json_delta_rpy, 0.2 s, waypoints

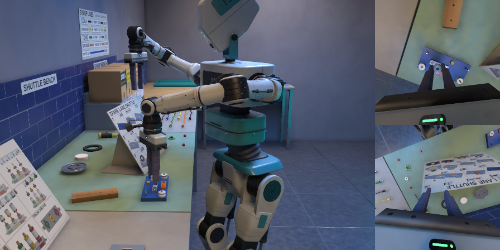R 351 -381 317, 0 2 -100, 84 54 1, 44. L 503 151 67, 0 -1 -100, 5 -100 1, 24. Base. Camera 980 1285 565, -46 -85 -24, -88 48 -1

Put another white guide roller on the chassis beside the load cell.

{"right": {"position": {"x": -0.6, "y": -43.8, "z": 14.0}, "rotation": {"roll": -1.0, "pitch": -0.1, "yaw": -1.0}}, "left": {"position": {"x": 31.1, "y": 22.0, "z": -2.1}, "rotation": {"roll": 0.5, "pitch": 0.1, "yaw": -0.5}, "grip": 0.00}}
